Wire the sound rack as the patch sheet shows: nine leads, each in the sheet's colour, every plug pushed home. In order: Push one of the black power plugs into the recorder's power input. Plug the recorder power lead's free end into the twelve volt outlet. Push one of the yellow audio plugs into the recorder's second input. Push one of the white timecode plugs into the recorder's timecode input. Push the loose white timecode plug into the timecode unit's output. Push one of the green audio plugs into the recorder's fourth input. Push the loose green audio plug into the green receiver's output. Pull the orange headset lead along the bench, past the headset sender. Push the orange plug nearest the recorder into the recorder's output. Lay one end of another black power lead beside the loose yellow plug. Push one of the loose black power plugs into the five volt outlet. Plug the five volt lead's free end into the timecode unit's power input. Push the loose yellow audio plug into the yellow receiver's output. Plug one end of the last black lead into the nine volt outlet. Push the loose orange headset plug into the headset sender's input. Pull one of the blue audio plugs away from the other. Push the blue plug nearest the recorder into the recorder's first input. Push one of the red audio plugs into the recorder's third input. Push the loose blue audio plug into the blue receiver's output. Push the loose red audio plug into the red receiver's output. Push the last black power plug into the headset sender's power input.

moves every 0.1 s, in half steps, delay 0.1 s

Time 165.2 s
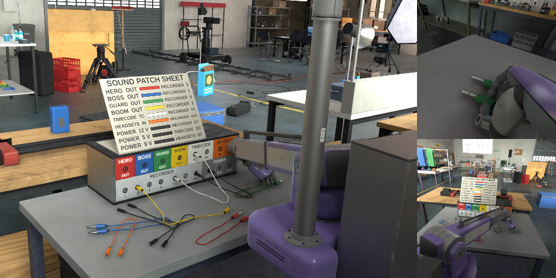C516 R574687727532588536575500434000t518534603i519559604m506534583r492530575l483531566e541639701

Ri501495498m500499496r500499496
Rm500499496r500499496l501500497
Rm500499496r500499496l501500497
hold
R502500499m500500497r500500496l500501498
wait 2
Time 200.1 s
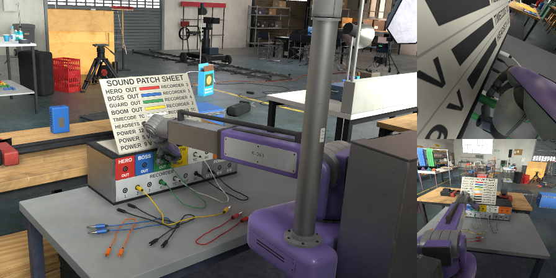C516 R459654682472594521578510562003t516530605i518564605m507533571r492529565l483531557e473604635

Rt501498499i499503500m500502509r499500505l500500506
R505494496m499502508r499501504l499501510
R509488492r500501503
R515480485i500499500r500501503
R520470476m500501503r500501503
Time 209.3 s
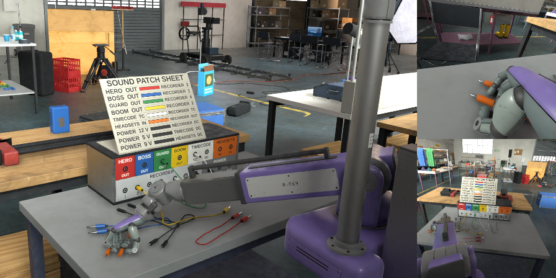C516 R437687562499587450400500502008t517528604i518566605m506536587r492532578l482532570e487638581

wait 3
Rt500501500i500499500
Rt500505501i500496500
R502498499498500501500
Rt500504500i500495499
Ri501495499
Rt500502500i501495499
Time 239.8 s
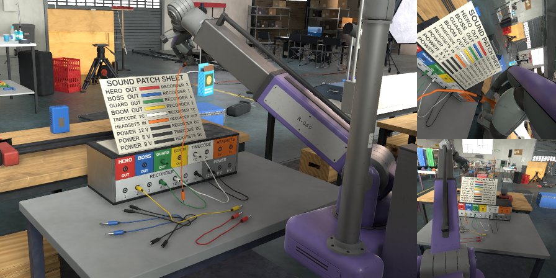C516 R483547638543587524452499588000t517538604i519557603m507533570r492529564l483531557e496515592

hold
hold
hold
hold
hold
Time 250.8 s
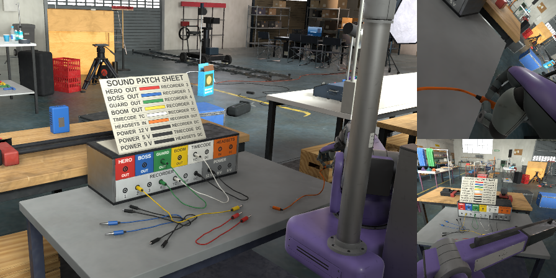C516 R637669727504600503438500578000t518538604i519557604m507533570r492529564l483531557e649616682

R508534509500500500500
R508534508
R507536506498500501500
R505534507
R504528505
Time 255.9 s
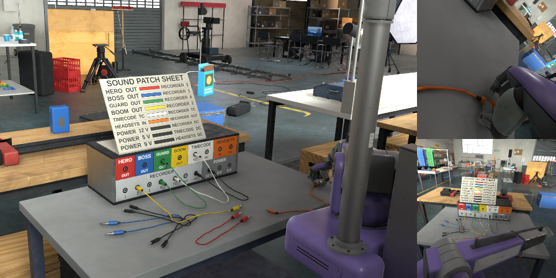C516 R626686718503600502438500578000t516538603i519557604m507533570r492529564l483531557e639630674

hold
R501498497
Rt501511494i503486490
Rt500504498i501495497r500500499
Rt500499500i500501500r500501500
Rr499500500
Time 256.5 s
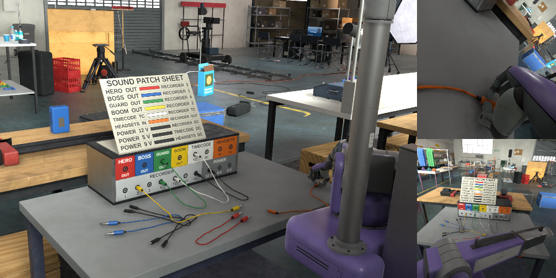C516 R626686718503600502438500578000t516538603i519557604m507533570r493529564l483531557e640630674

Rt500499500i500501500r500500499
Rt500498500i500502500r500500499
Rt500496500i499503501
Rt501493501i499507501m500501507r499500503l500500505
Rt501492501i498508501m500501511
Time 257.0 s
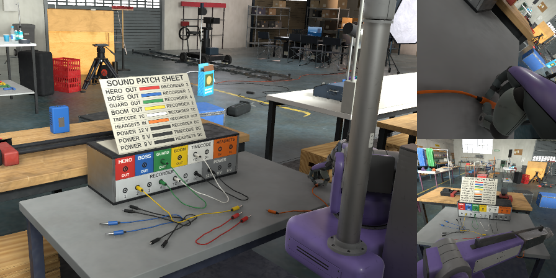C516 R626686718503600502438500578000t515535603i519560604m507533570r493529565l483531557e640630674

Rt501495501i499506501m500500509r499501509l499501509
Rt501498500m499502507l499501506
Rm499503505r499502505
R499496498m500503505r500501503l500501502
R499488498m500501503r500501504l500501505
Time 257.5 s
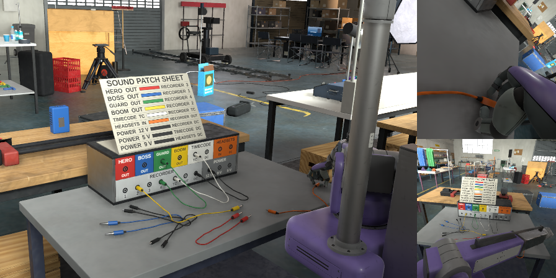C516 R626686718503600502438500578008t517529604i518567606m506535583r491531574l482532566e640630674

R497476499m500501502
R497462499m500500502
R497454497
R488454492m500500501
R480458489500502500500
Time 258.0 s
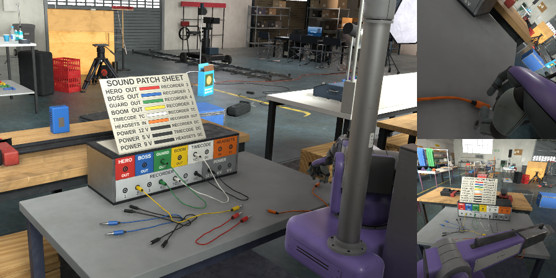C516 R625678718503600503438500578008t517529604i518567606m506536587r491531578l482533570e639622673

R472468486499510503500
R469478483497518508500
R458482477498526510500
R448482470496532510500
R438484468496534510500
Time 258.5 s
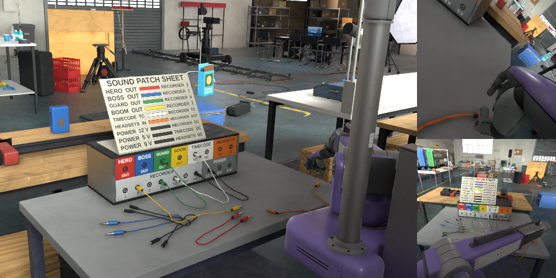C516 R617672714498600501449498586008t517529604i518567606m506536587r491531578l482533570e630618666

R434484467497534512500
R431484466497534512500
R430484464497534512500
R428484463497534512500
R426484464497534512500
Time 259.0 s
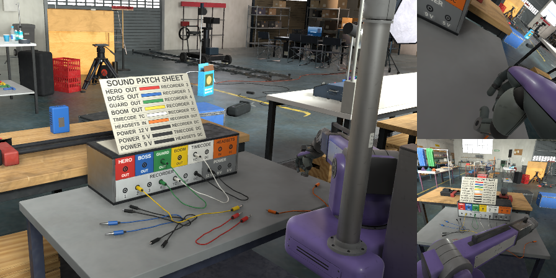C516 R600668705488599499477498597008t517529604i518567606m506536587r491531578l482533570e613615653

R428488463496534510500
R432494462497534512500
R434498458499534513500
R435502456501534513500
R438504452503534512500
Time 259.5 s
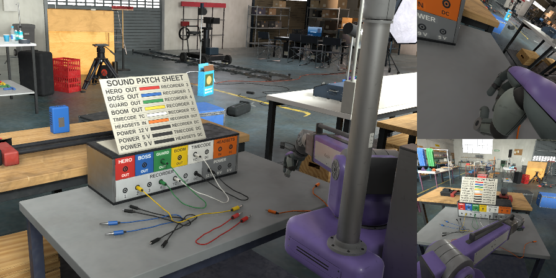C516 R582666696478597503508499600008t517529604i518567606m506536587r491531578l482533570e595615640

R442508451505534511500
R444512450505534511500
R442514451505534511500
R441512449504534514500
R441512447504534514500
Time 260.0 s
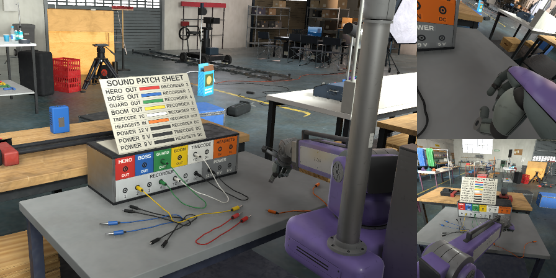C516 R566669684471595514537497593008t517529604i518567606m506536587r491531578l482533570e579618624

R444510450503532512500
R447512453505530511500
R454512459504528509500
R464512466501522508500
R474508474501516506500
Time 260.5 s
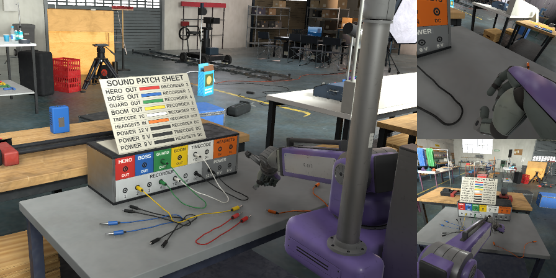C516 R553672673468591526560499580008t517529604i518567606m506536587r491531578l482533570e565622613

R484506483500510504500
R492502491501506502500
hold
hold
R503498501
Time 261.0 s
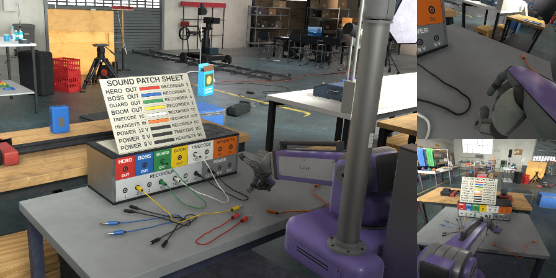C516 R550673669467590529565500576008t517529604i518567606m506536587r491531578l482533570e563623611

hold
hold
B499500500
B491500500
B476500500
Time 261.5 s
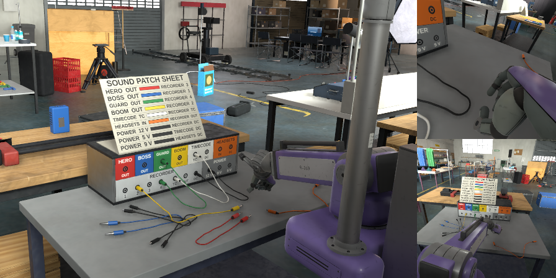C516 R550673669467590528565500576008t517529604i518567606m506536587r491531578l482533570e563623609

B461500500
B451500500
B448500499
B454500499
B464500500
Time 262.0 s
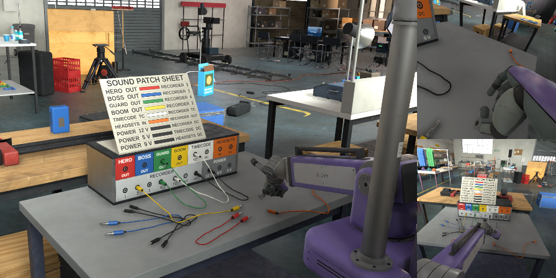C516 R562673650467590529565500576008t517529604i518567606m506536587r491531578l482533570e576623589

B480500500
hold
hold
hold
hold
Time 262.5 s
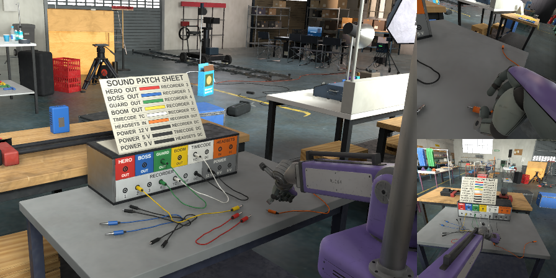C516 R566673644467590529565500576008t517529604i518567606m506536587r491531578l482533570e579623585

hold
hold
hold
R501506502500498500500
R502512504500496500500
R502522506500492500500
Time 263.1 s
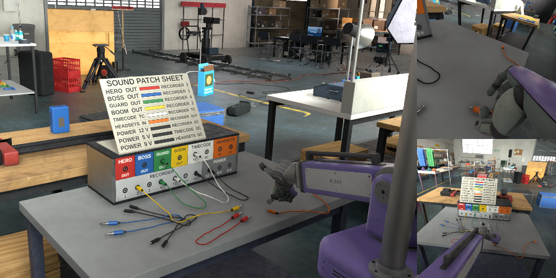C516 R566674644467590528565500576008t517529604i518567606m506536587r491531578l482533570e579624585

R504530505500490500500
R506536504501488502500
R507534506501488502500
R504524505500490500500
R502514504500494500500
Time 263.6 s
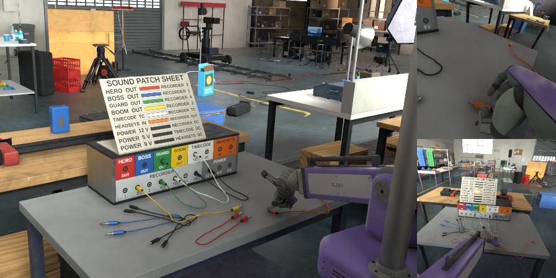C516 R567682646464590525557500582008t517529604i518567606m506536587r491531578l482533570e582630587

R501506502
hold
hold
hold
R502502499
R501504497
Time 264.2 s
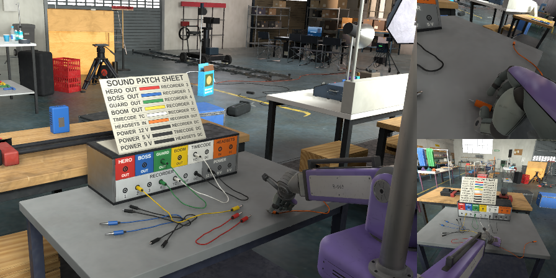C516 R567683646464590525556500583008t517529604i518567606m506536587r491531578l482533570e583631587

R501508497
R501508497
R502510499
R502510499
R502508499
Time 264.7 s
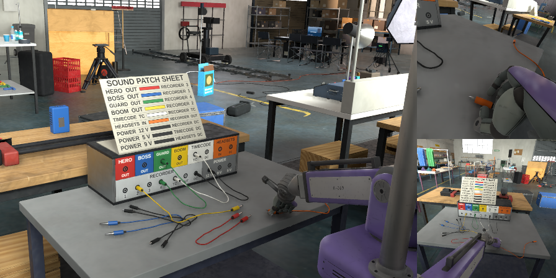C516 R567686646464590525556500583008t517529604i518567606m506536587r491531578l482533570e583633587

R502508499
R502508499
R502508499
R502498499
hold
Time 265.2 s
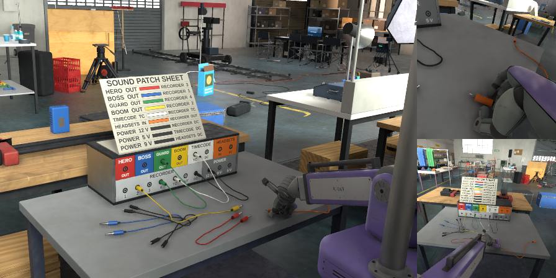C516 R567687645464590525556500583008t517529604i518567605m506536587r491531578l482533570e583634587

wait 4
Rt500502500i500497499
Rt500505500i500495499
hold
Ri501495499
Ri501495499
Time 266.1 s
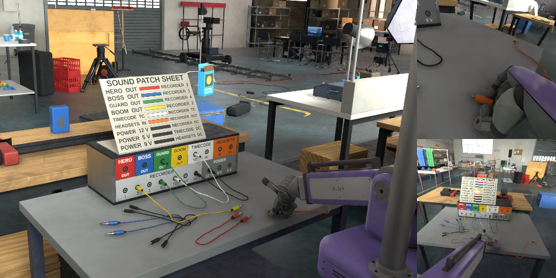C516 R567687645464590525556500583002t517533604i518563605m506536587r491531578l482533570e583634587

Rt501501500i501495499
Rt500502500i500496499
Rt500503500i500496499
Rt500501499i500499499
R502502499t501503498i501496498m500499497r500499497l501499498
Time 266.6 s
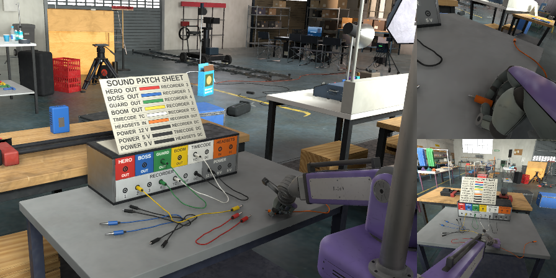C516 R567687645464590525556500583000t517535604i519557604m506536587r491531578l482533570e583634587

Rt501504498i501495498m500498496r500499496l501499496
R500502500m500498496r500499496l502499496
R500502500t500504498m500498496r500499496l502499496
Rm500498496r500499496l501499496
Rm500499496r500499496l501499496
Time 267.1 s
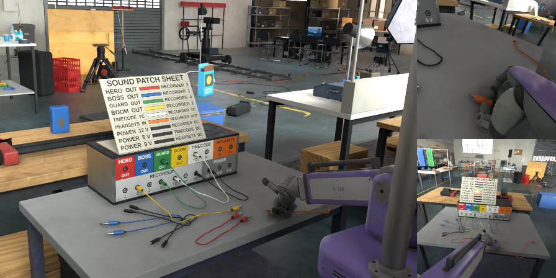C516 R567687645464590525556500583000t518536604i519557604m507534581r492530574l483531565e583634587

Ri501495497m500499496r500499496l501500497
Rm500499496r500499496l501500498
hold
Rm500500497r500500496l500500498
hold
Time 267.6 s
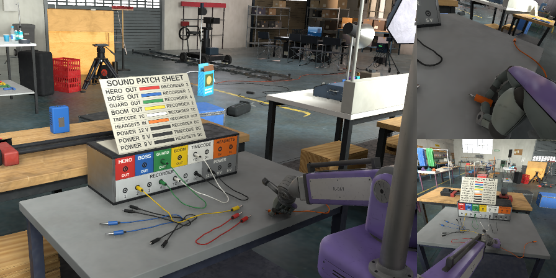C516 R567687645464590525556500583000t518536604i519557603m507532575r492529568l484530559e583634587

hold
R501492502t500505497i501493497r500500498l500501501
R499482503t500511493i502489493
R494474502t501517489i503484488m500500499r500501498
R489470500t502518488m500500498r500500497l501500500
R481472497500504500500i504484489m500500497r500500497l501500499
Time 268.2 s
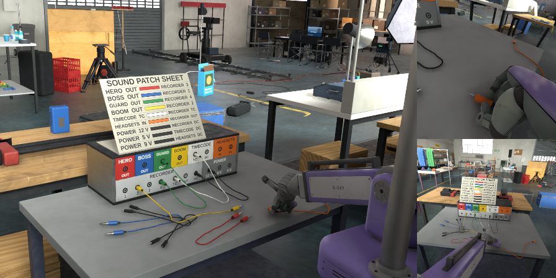C516 R566683646464590525556500583000t518536605i520556603m507532574r492529567l483531559e582631587

R474476496500508500500i503484488r500500497
R466476491500512500500m500500498l500500499
R460474487500516500500
R452474484500520500500
R447472483500520500500
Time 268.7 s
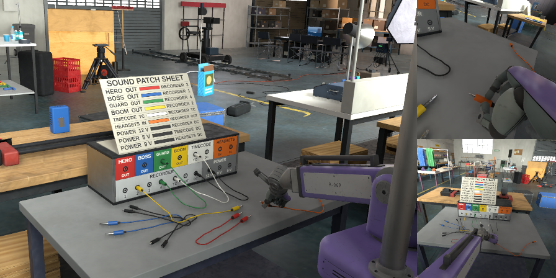C516 R558677644467590528564500577000t518536605i520556603m507532571r492529565l483531557e571626585

R447474483498518501500
R452476485498516501500
R462480488500512500500
R475486491500508500500
R488492497
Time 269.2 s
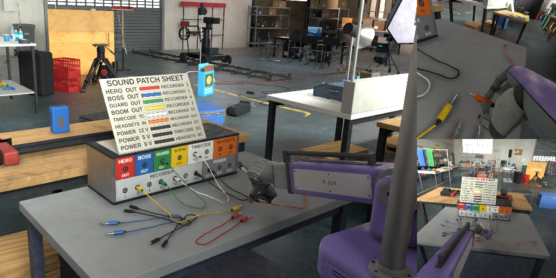C516 R546671640471590532574500567000t518536605i520556603m507532571r492529564l483531557e558622584

hold
hold
hold
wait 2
R503500501
hold
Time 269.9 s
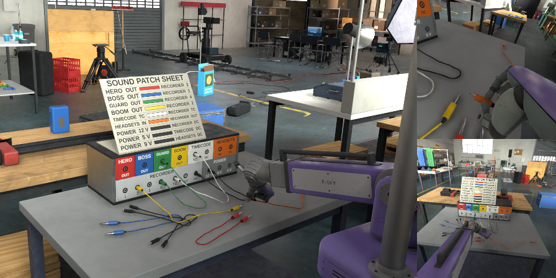C516 R545671640471590532575500566000t518536605i520556603m507532571r492529564l483531557e557622584

hold
hold
B504500500
R502498499 B514500500
B528500500
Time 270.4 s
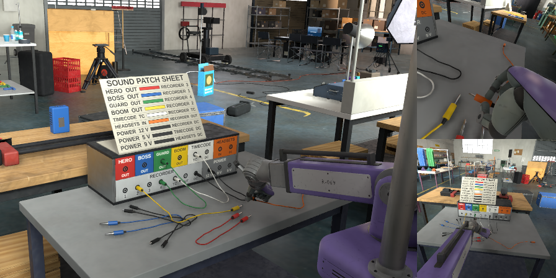C516 R545671642471590533575500566000t518536605i520556603m507532571r492529564l483531557e556622586

B541500500
B548500500
B549500500
B544500500
B535500501
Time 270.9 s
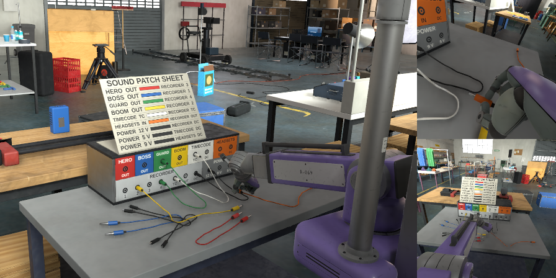C516 R532671663471590532575500566000t518536605i520556603m507532571r492529564l483531557e544622606

B521500500
hold
hold
hold
hold
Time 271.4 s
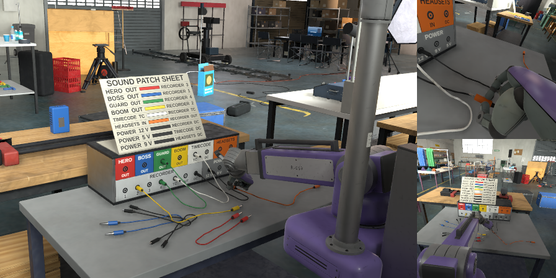C516 R529671667471590532575500566000t518536605i520556603m507532571r492529564l483531557e541622610

R501500502
hold
hold
hold
R502498499
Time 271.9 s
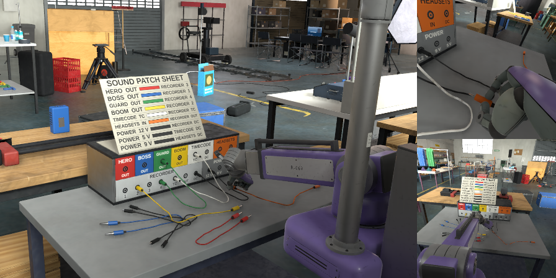C516 R529671667471590532575500566000t518536605i520556603m507532571r492529564l483531557e541622611

hold
hold
hold
R492496497
R481494495499500503500
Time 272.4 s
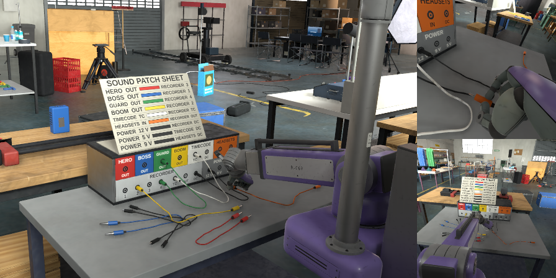C516 R529671667471590532575500566000t518536605i520556603m507532571r492529564l483531557e540621610

R465492493496502506500
R454492494494502507500
R436488499492502508500
R423486509491502510500
R418494526490504513500
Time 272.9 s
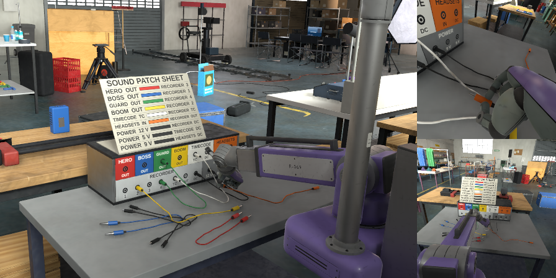C516 R515669666466590528576508565000t518536605i520556603m507532571r492529564l483531557e530618613

R417504544490506513500
R422512557492504512500
R429518563493502509500
R444520567496500506500
R458516570498498505500
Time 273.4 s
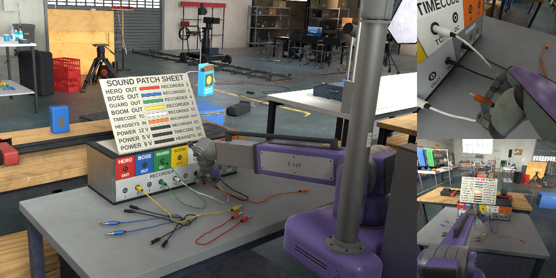C516 R495672680460589523577518561000t518536605i520556603m507532571r492529564l483531557e513620630

R470514563500496504500
R477510553501494502500
R482506545
R485500537501498502500
R488498527
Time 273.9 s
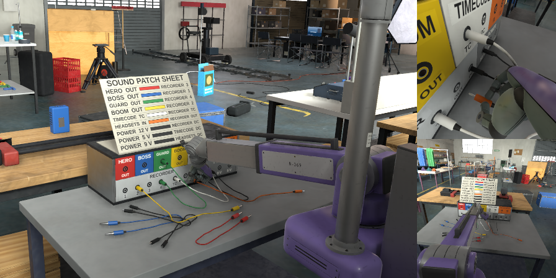C516 R488675693458588522575520564000t518536605i520556603m507532571r492529564l483531557e507623643

R491498519
R496498510
R499498503
hold
hold
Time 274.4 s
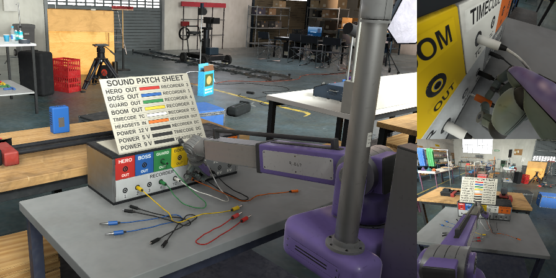C516 R487675696458588522574520564000t518536605i520556603m507532571r492529564l483531557e506623645

hold
hold
hold
R502496499
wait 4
R502496499501498502500
R500496500
R501498502503498501500
R499500503
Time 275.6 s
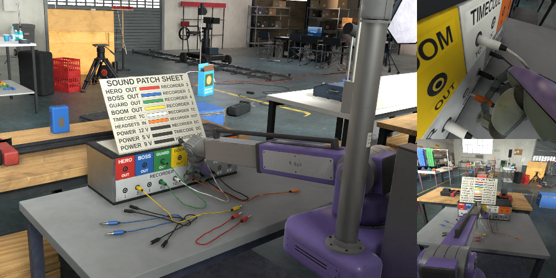C516 R486675696457588522574520565000t518536605i520556603m507532571r492529564l483531557e506623645

R499500503
R499498503
R500496504
R500496504
R498496505
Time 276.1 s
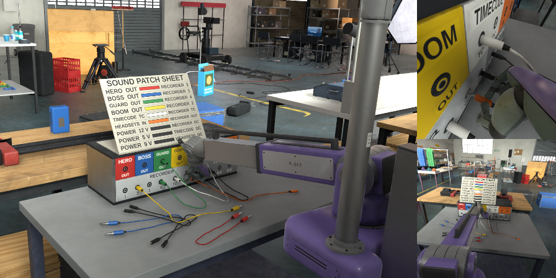C516 R486675697457587522573520565000t518536605i520556603m507532571r492529564l483531557e506623646

R497498503
R497498503
R499498503
hold
R502498499
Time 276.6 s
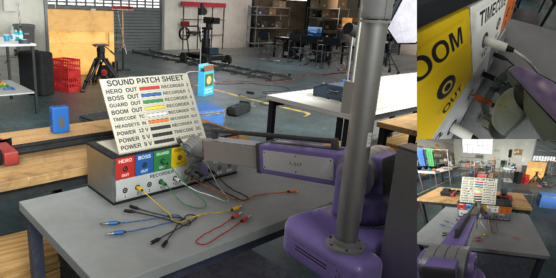C516 R485675698457587522573520565000t518537605i520555603m507532570r492529564l483531557e505623647

hold
hold
R502496499
hold
hold
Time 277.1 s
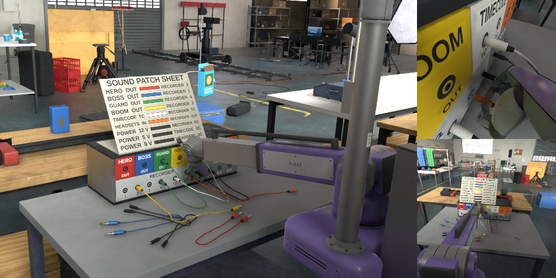C516 R485675698457587522573520565000t518537605i520555603m507532570r492529564l483531557e505623647

hold
R500496500t502520485i504483486m500500499r499500498
R499496503
R496496506
R495498509
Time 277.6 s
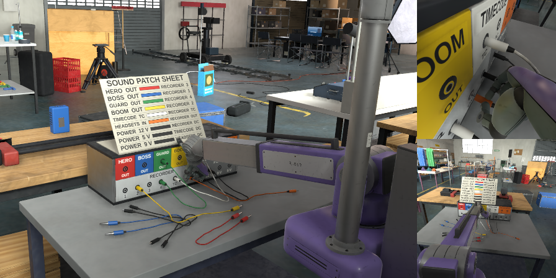C516 R484675698457587522573520565000t518537605i519555603m507532570r492529564l483531557e504623647

R495498509
R494498507
R495500509
R495500509
R494500511
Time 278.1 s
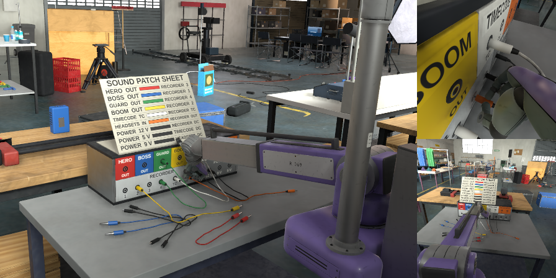C516 R484675699457587522573520565000t517537605i519556603m507532570r492529564l483531557e503623648

R491500510
R493500509
hold
hold
R497500503
R500500500t503516489i503486490r500500499
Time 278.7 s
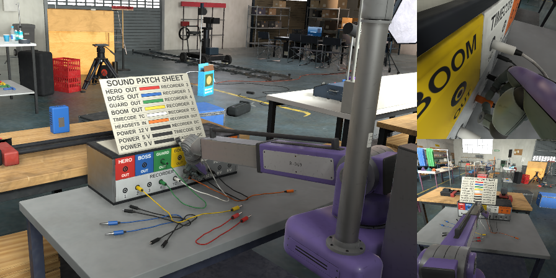C516 R483675700457587523573520565000t517537605i519556603m507532570r492529564l483531557e503623649

Rt501506497i501495497
Rt500499500i500501500r499500500
Rr499500500
Rt500499500i500501500r500500499
Rt500499500r500500499
Rt500496500i499503501
Rt500492501i498508502m500500504r500500503l500500504
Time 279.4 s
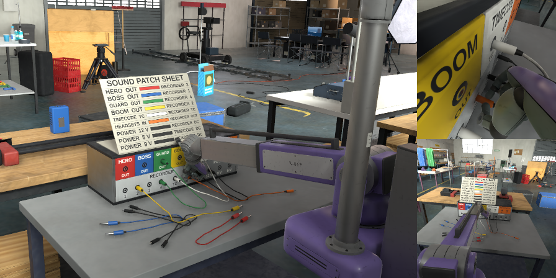C516 R483675700457587522573520565000t517534605i519558603m507532570r492529564l483531557e503623649

Rt500492500i498510502m500501507l500501505
Rt501497499i499506501m500502512r500501509l500500506
Rt501502499i500501500l500501509
Rm500502506r500501504l500500506
Rm499502504r500501503l500501502
